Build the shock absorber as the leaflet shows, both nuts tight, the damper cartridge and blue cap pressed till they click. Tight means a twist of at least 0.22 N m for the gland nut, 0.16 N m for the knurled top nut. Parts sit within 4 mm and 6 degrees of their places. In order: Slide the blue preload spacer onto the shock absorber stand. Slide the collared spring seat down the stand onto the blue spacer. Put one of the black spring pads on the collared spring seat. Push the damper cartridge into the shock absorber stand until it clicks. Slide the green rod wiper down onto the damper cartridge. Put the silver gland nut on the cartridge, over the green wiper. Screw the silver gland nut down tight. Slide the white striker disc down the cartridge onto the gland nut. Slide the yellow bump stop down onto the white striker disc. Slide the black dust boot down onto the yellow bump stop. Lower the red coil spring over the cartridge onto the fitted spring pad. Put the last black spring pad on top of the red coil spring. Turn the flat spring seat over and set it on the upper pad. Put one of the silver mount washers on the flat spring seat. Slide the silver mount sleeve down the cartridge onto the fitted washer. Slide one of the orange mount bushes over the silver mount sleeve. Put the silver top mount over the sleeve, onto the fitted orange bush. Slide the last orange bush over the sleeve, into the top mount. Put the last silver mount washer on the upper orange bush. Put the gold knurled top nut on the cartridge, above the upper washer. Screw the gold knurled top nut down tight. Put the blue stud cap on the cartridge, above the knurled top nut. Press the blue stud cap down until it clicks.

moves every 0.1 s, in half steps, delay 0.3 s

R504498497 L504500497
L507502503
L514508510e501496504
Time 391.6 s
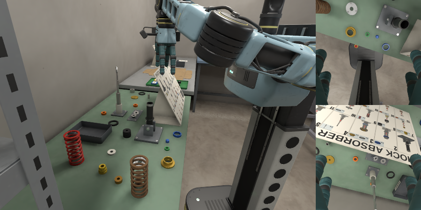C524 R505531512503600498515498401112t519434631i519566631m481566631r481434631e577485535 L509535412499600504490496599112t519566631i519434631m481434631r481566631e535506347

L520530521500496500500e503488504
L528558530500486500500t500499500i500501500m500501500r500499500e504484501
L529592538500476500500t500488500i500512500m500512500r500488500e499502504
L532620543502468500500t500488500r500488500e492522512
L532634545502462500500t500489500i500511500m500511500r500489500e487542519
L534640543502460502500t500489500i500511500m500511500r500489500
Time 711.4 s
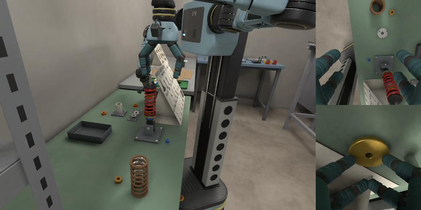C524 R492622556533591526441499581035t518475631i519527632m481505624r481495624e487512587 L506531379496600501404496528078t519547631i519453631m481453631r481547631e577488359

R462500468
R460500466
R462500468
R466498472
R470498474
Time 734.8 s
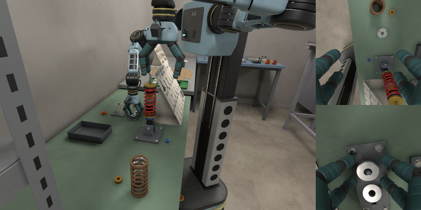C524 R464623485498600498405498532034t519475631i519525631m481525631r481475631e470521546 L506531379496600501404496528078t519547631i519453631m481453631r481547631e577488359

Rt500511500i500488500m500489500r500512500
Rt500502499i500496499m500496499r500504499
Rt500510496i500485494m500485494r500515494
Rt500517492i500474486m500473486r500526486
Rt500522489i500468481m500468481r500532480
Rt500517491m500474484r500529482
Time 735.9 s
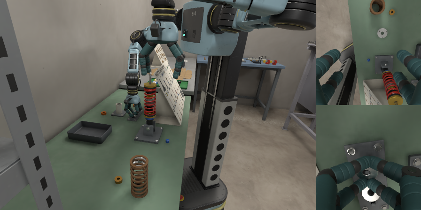C524 R463623486497600499405498532000t519498624i519505626m481505627r481492629e470520546 L505531379496600501404496528078t519547631i519453631m481453631r481547631e577488359

R504474498t499500501i500488495m500491495r500515493
R502468496t499499502i500491497m500494498r500511496
R502472498t499497502i500493498m500498499r500508497
Rt499495503i500496499m500501500r500506498
Rt499494503i500499500m500503501r500504499
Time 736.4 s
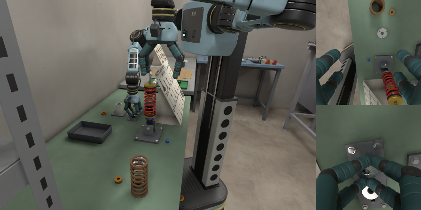C524 R464621485497600498405498532000t520498626i519508629m481504628r481491630e469519547 L505531379496600501404496528078t519547631i519453631m481453631r481547631e577488359

Rr500504498
Rt498494503i500499500m500503502r500503499
Ri500500499m500503501r500503498
Rt499494502i500501500m500503501r500503498
R498500502508500494500t499496502i500499500r500506498
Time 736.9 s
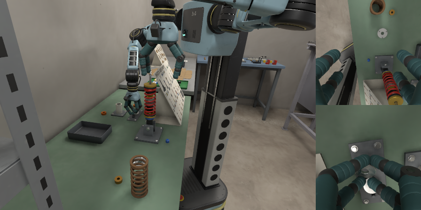C524 R464618485498600498405498532000t520496628i519509630m481506629r481488632e469518547 L506531379496600501404496528078t519547631i519453631m481453631r481547631e577488359

R494502502516500488500i500500501
R492506502524500484500r500507498
R492508500528500482500t499495502i500502500m500501501r500504498
R494510498526500482500
R496510498522500484500m500501500
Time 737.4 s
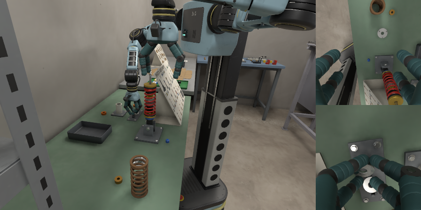C524 R463618485501600503405500532000t520494629i519509631m481510630r481485633e468518544 L506531379496600501404496528078t519547631i519453631m481453631r481547631e577488359

R498508500514500490500
R500508500
R500506502
R502506502
R502506502
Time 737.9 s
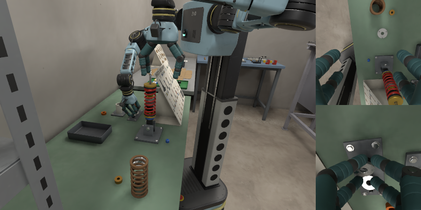C524 R462621485511598518405505532003t520492630i519511631m481511631r481484632e470521535 L506532379496600501404496528078t519547631i519453631m481453631r481547631e577488359

R502506502
R500506502
R500506502500500500500
hold
hold
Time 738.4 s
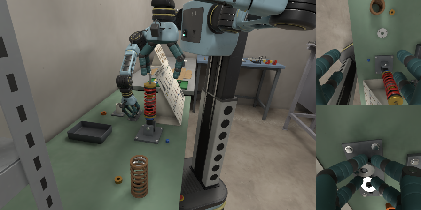C524 R462622485512597519405505532003t520492630i519511631m481511630r481484632e470522534 L506531379496600501404496528078t519547631i519453631m481453631r481547631e577488359

hold
hold
Rt499495502i500502501m500503501r500502499
Rt499487502i500510501m500511501r500494499
Rt499478501i500519501m500520501r500485499
Rt499478500i500520500m500520500r500483499
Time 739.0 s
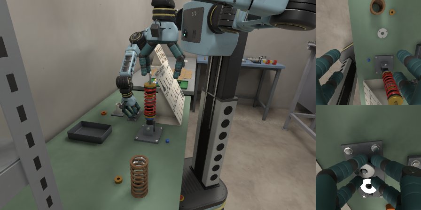C524 R462623485512597519405505532003t520492630i519511631m481511630r481484632e470522533 L506531379496600501404496528078t519547631i519453631m481453631r481547631e577488359

hold
hold
Rt500498500
hold
R502496502
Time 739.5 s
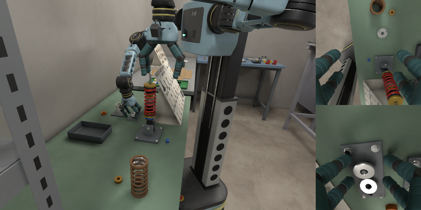C524 R462623485512597519405505532047t519468631i519531632m481531632r481468631e470523533 L506531379496600501404496528078t519547631i519453631m481453631r481547631e577488359

R502490502
R502482500496500502500
R502476500486500508500
R504474496476500512500
R506476496468500516500
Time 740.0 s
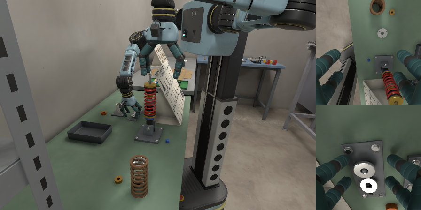C524 R462622485512597519405505532051t519466631i519534631m481534631r481466631e470522534 L506531379496600501404496528078t519547631i519453631m481453631r481547631e577488359

R506478494462502520500
R506482494458502521500
R506486494458500519500
R506490492460500520500
R506494494468500516500
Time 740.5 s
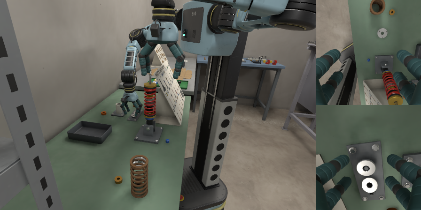C524 R462617484500600499405500532051t519466631i519534631m481534631r481466631e468518546 L506531379496600501404496528078t519547631i519453631m481453631r481547631e577488359

R506496496478500510500
hold
hold
hold
hold
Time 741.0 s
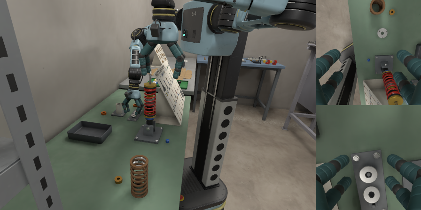C524 R463616482491597480405498532051t519466631i519534631m481534631r481466631e470517555 L506531379496600501404496528078t519547631i519453631m481453631r481547631e577488359

R502516502
R502530504
R502538504
R502534504
R500524504
R502514502
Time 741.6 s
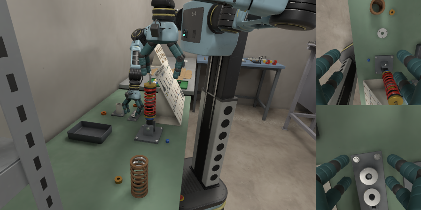C524 R463617482491597478405498532051t519466631i519534631m481534631r481466631e470519555 L506531379496600501404496528078t519547631i519453631m481453631r481547631e577488359

R502506502500500500500
hold
hold
hold
Rt500512500i500488500m500488500r500512500
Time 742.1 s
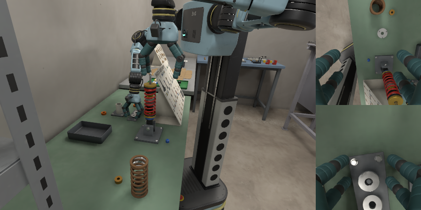C524 R463622482491597478405498532051t519466631i519534631m481534631r481466631e471521553 L506531379496600501404496528078t519547631i519453631m481453631r481547631e577488359

hold
Rt500512500i500487500m500488500r500512500
Rt500503499i500494498m500494498r500506498
Rt500510496i500484494m500483494r500517494
Rt500516493i500475488m500472488r500528488
Rt500519492i500471486m500466484r500534484
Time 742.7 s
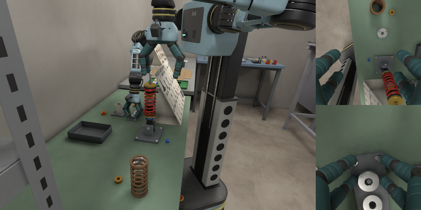C524 R463622482491597479405498532029t519478631i519523631m481524631r481476631e471521553 L506531379496600501404496528078t519547631i519453631m481453631r481547631e577488359

Rt500512495i500482490m500468484r500532484
Rt500504498i500494497m500472487r500528487
Rt500501500i500498500m500476491r500524491
Rt500499501i500501501m500480492r500520492
Rt500498502i500502502m500482494r500518494
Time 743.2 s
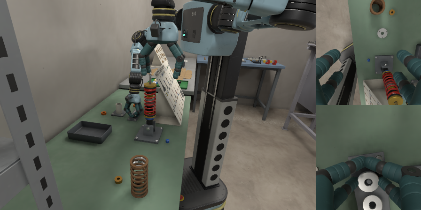C524 R463622482491597479405498532000t519491626i519502623m481521630r481479630e471521553 L506531379496600501404496528078t519547631i519453631m481453631r481547631e577488359

Rt500498501i500503501m500484494r500516494
Rt500498501i500504502m500485495r500514495
Rt500493504i500514506m500496501r500504501
R500496500t500493503
R500494500t500495502m500494500r500506500
R500490502i500504501m500493499r500507499
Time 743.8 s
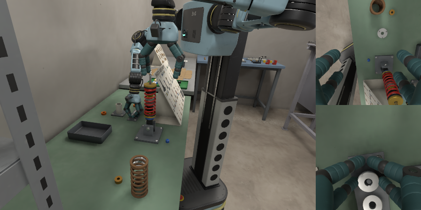C524 R463622482491597479405498532006t519486629i519509628m481522631r481477631e471521553 L506531379496600501404496528078t519547631i519453631m481453631r481547631e577488359

R502486502m500492498r500508498
R502482502r500509498
R502478502m500491498r500510498
R502474502m500490497
R502476502m500489497r500511497
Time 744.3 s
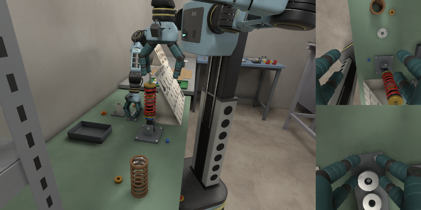C524 R463621482491597479405498532020t519482631i519518631m481523632r481477632e471520554 L506531379496600501404496528078t519547631i519453631m481453631r481547631e577488359

Rr500512497
Rm500488496r500512496
Rm500487496r500513496
Rr500514496
Rm500486495r500514495
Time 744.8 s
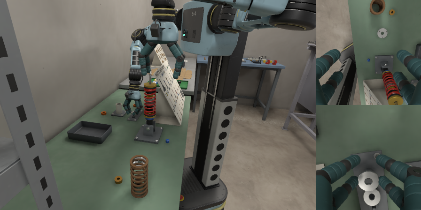C524 R463617482491597479405498532020t519482631i519518631m481522632r481478632e470518555 L506531379496600501404496528078t519547631i519453631m481453631r481547631e577488359

Rr500515495
R498492498m500485495
R490478490m500484495r500516494
R482460476500502500500
R478440462500506500500m500483494r500517494e482470476
R477420448500510500500m500482494r500518494e480464472
R475404436500514500500
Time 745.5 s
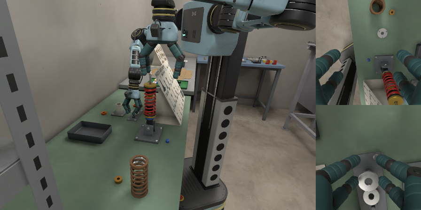C524 R462615481491597478405498532020t519482631i519518631m481522632r481478632e470518555 L506531379496600501404496528078t519547631i519453631m481453631r481547631e577488359

R477394426500516500500m500481493r500519493
R481388422500518500500
R485384420500518500500m500480493r500520493
R491380420500520500500m500479493
R495378422500520500500m500479492r500521492
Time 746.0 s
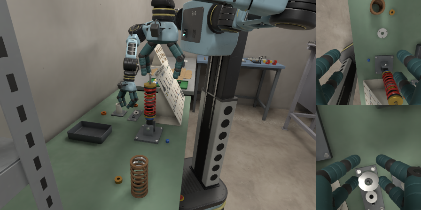C524 R456596468489597480409498541020t519482631i519518631m481522632r481478632e466510548 L506531379496600501404496528078t519547631i519453631m481453631r481547631e577488359

R499380422500520500500m500478492
R503380424500518500500r500522492
R509380424500518500500m500477491r500522491
R515378428500518500500r500523491
R523378430498520500500m500476491
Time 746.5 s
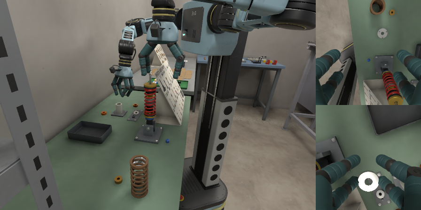C524 R455575454486597481414498551020t519482631i519518631m481522632r481478632e464503539 L506532379496600501404496528078t519547631i519453631m481453631r481547631e577488359

R537380436498520500500r500524491
R555382443500520500500m500475490r500524490
R579394455500520500500m500474490r500525490
R600408471500520500500
R612432493500518500500m500473489r500526489
